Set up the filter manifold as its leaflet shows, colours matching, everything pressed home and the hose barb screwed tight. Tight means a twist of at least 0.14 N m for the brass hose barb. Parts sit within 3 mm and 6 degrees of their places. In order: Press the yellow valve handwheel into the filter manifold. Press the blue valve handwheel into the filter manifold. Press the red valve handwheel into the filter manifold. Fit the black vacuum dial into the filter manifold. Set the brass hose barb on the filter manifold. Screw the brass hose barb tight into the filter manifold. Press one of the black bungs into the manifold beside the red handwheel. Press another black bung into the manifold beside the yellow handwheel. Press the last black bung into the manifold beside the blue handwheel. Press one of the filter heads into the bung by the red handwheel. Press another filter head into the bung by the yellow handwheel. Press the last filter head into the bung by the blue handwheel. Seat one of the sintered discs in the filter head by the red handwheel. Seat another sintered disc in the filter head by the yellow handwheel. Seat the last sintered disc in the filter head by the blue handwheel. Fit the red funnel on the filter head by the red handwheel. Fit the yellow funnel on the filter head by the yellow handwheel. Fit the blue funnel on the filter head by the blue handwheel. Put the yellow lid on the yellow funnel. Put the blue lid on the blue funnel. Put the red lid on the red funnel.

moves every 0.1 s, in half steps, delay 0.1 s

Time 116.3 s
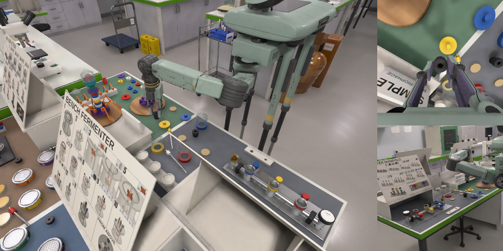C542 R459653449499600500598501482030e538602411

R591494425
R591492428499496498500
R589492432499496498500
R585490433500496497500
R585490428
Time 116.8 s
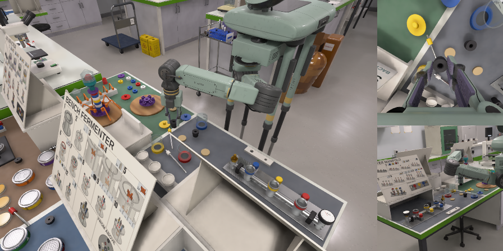C542 R484650429499600500599501486030e570604404

R584492426500496497500
R584492429500496500500
R585492428500496500500e591506516
R587490426499496498500e594482529
R585490428499496498500e585480534
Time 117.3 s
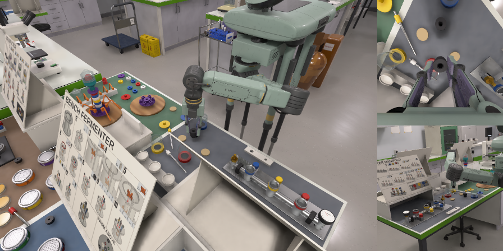C542 R504648412499600501599501488030e591607406

R588490428499496498500e581496532
R588492428500494500500
R590494427e568496535
R589494425499496498500e559480540
R584494426499496498500e549488535
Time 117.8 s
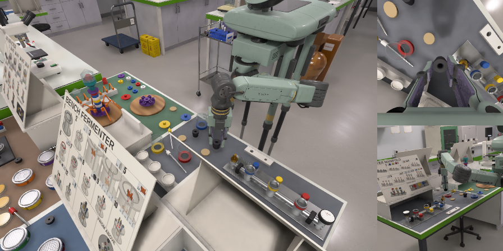C542 R527646393499600500600501492030e611606414

R583496427499496498500
R585498428499496498500
R590496427500496500500
R588498428500496500500e525502518
R585500428499496498500e519480523
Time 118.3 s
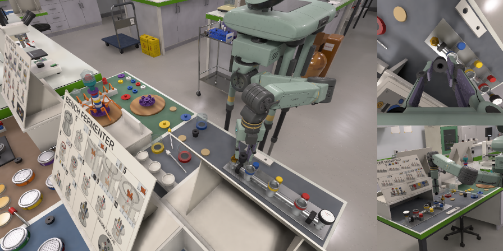C542 R550645374499600501600501496030e622606421

R584496426e514476520
R585492428499496498500
R587494426
R587498426
R588504428
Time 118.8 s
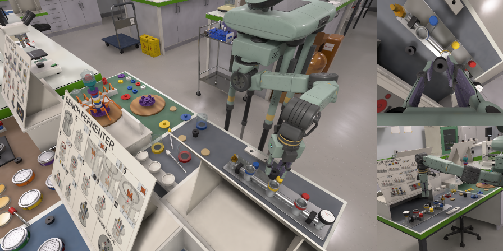C542 R572644354499600501600501498030e625604424

R584510432497498500500
R570520440
R555528450
R532532466
R513530481
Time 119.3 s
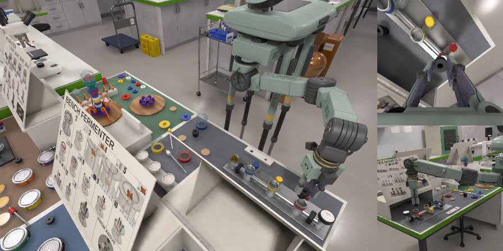C542 R591649339499600501600501499030e623608421

R502518493
R499506498
hold
hold
R500508500
R500514500
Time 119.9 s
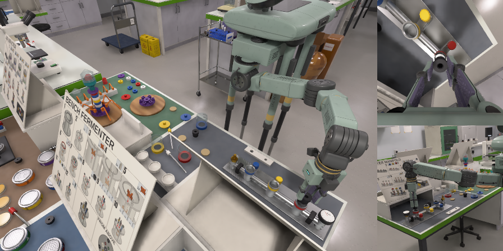C542 R592652338500600500600500499030e623610421

R500520500
R498522501
R498524501
R500524500
R499524498
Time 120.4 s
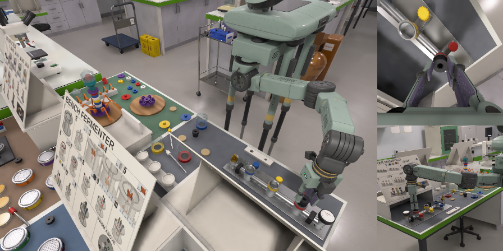C542 R592657338499600500600501499030e624612421

R499524498
R499526498
R500528500
R500522500
hold
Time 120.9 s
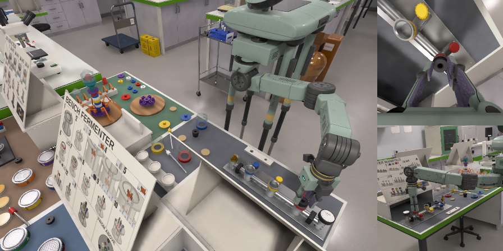C542 R592659338500600499600500499030e625614421

hold
R500512500
R502502499
hold
R500500500502500499515
R500500500500500500513
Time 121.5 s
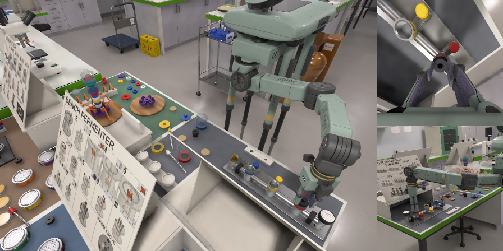C542 R592659338499600500600501499030e625614421

R500500500500500500500
hold
hold
hold
R500498500
R499484498
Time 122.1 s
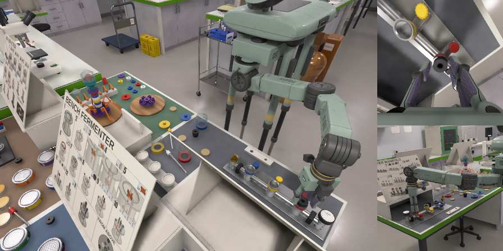C542 R592659338500600500600500499043e625614421

R493466501500500500504
R474452509
R453448518500502500500
R429456530500506500500
R414466537500508500500
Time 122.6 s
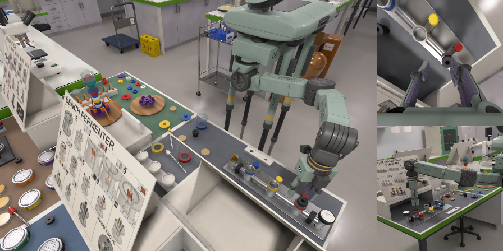C542 R585649340500600500600500498047e623609420

R408488542500510500500
R405506542500512500500
R405520542501514502500
R408528539503514500500
R412536538501512502500
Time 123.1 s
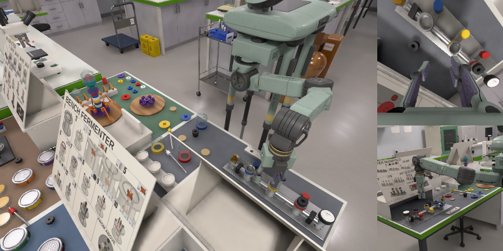C542 R561649351500600500599500488047e619607419

R417542537500508500500
R434544530500506500500
R448542522
R469538512
R484530505
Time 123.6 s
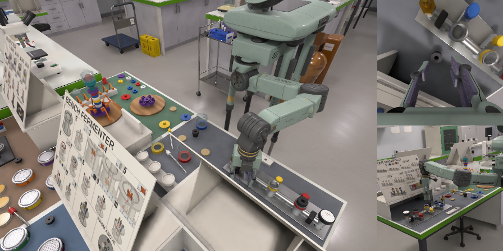C542 R543660359501600500598499482047e614611414

R496516501501500502500
hold
hold
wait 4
R503500500
hold
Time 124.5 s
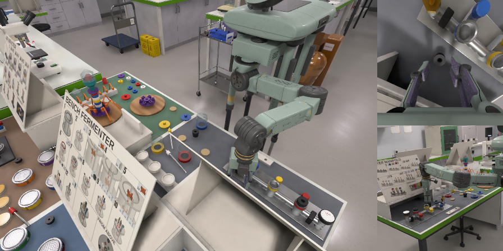C542 R542663359500600500598500482047e613613413

R500500500
hold
R500502500
R498516501
R497532500
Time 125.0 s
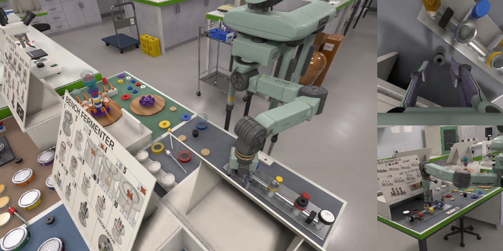C542 R542663359500600500598500482047e614613413

R497538500
R500530500
R501520502
R500514500
R500508500
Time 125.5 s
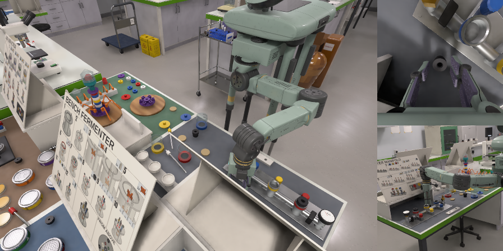C542 R542670359500600500598500482047e614617413

hold
hold
R500500500500500500476
hold
hold
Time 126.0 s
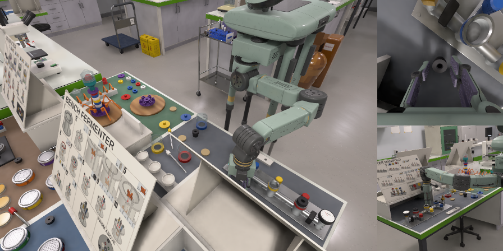C542 R542671359500600500598500482044e614617413

hold
hold
hold
hold
hold
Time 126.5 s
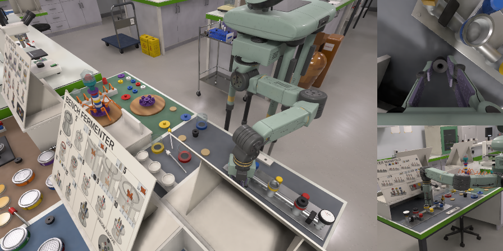C542 R542671359500600500598500482031e614617413

R500498500500500500490
R500490500
R500480500
R500474500
R500474500
R500484500
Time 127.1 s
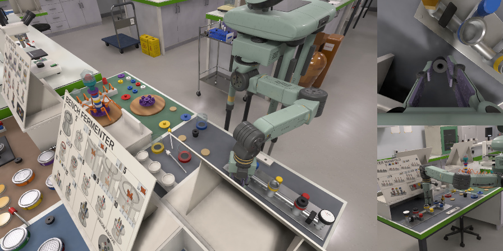C542 R542667359500600500598500482030e614615413

R500494500
hold
hold
R504480499
R512460498
R532438497500504500500
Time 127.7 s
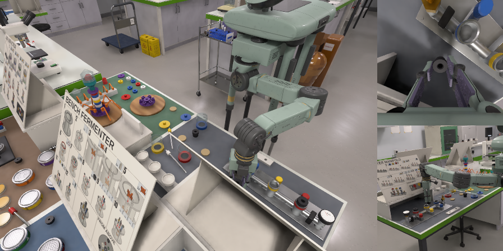C542 R542663359500600500598500482030e614614413

R553428495500510500500
R572432493500514500500
R585442490500516500500
R589466489500516500500
R589486489502516499500
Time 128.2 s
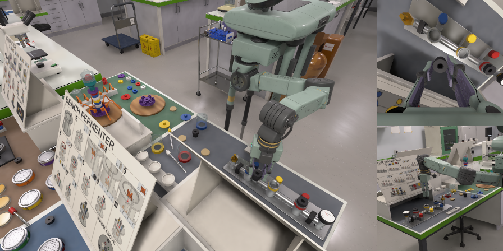C542 R559647357499600500596501472030e620607419

R578510491502512499500
R557528494
R533534496499502498500
R517528499
R503516500
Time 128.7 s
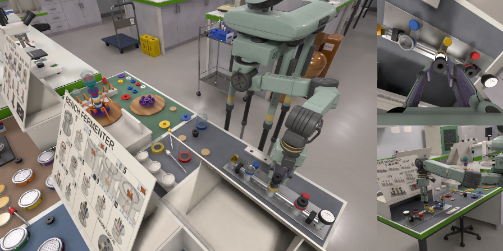C542 R574652356500600500594500465030e629611425

hold
R500500500
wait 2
R500504500
R500512500
R500518500
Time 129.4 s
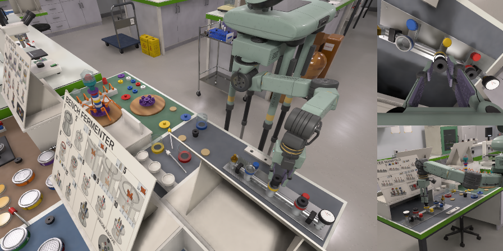C542 R575653356500600500594500465030e629611425

R500518500
R500520500
R500522500
R502524499
R502524499
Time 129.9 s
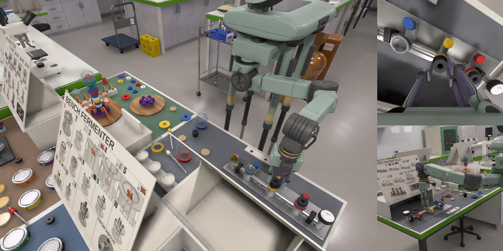C542 R574658356500600500594500465030e630614425

R502522499
R502526499
hold
hold
R502510499
R503502500
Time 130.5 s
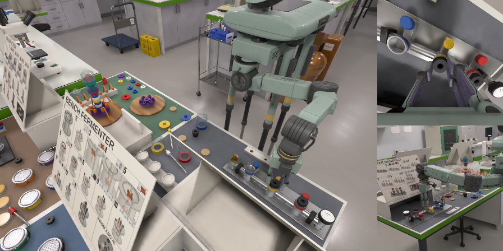C542 R574660356500600499594500465030e630615425

R503500500
R503500500500500500515
R502500499500500500513
hold
R500500500
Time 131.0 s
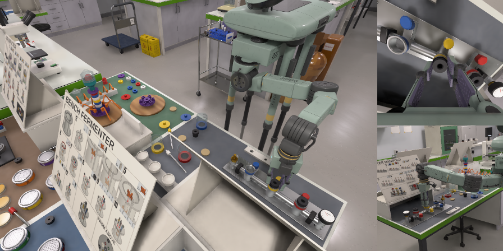C542 R575660356499600500594500465035e630615425

hold
hold
R500496500
R498482501
R495466507500500500504
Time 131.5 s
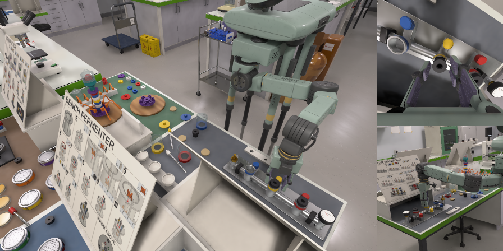C542 R575659356500600500594500465044e630615425

R481458524
R463458546
R442462565502502499500
R433466576502504499500e495470507
R428472579500506500500e493472504
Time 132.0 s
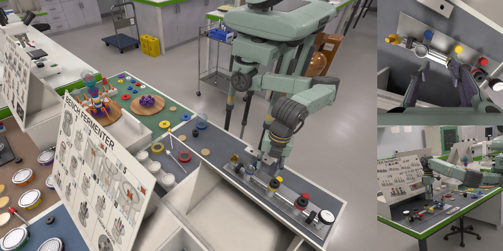C542 R566649366500600500593500464048e630609427

R429478581501508502500e491476502
R427484585501510502500
R427488585501510502500
R426496586503512500500
R423502586503512500500
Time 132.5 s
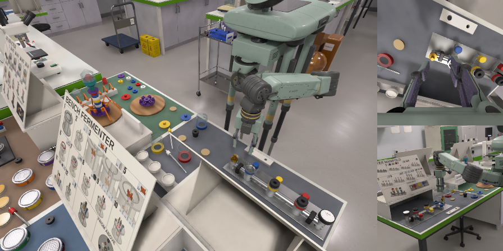C542 R547644388500600499590500457048e627603427

R425510582503512500500
R427516578501510502500
R428520579501510502500e460486476
R429522581501512502500e454484475
R429524584501510502500e446486472
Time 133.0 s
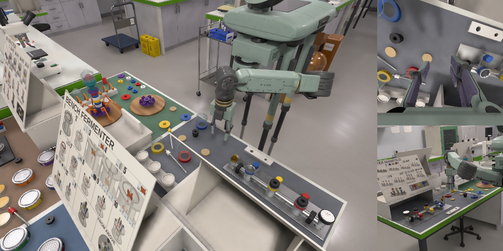C542 R528648409500600500586499448048e618600421

R427528585501508502500e434492466
R429532584501508502500e426518454
R435536579e422524455
R445538566501504502500
R455540552
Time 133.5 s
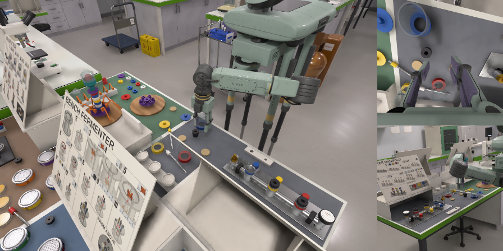C542 R511656430500600500582500443048e601600411

R473534533
R485526517
R495514507
hold
hold
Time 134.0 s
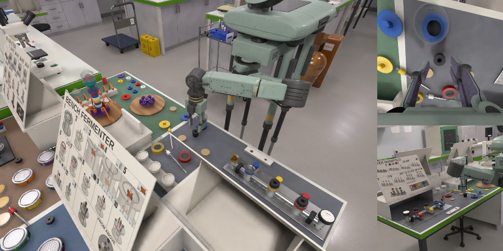C542 R506662436500600500582500442048e591601408

hold
R499518498
R497534500
R498538501
R498530501
R500522500
